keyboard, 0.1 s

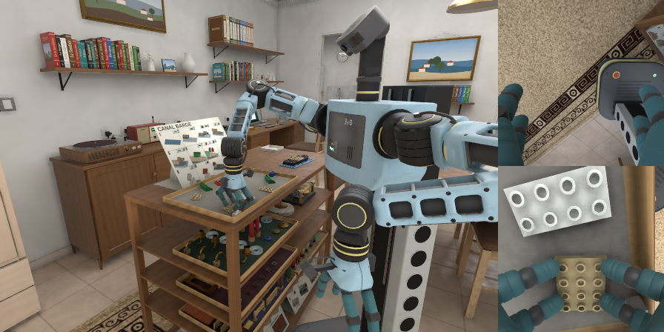R -58 414 910, -1 100 0, 70 0 -72, 33, tips 19 -25 111, 19 24 111, -19 25 111, -19 -24 111. L 175 422 436, 0 100 0, -20 0 98, 112, tips 19 66 131, 19 -66 131, -19 -66 131, -19 66 131. Base. Camera 421, 0 27 96, 100 2 0

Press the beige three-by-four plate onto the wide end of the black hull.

R> r1 x4 thumb 0 2 -1 index 0 -2 -2
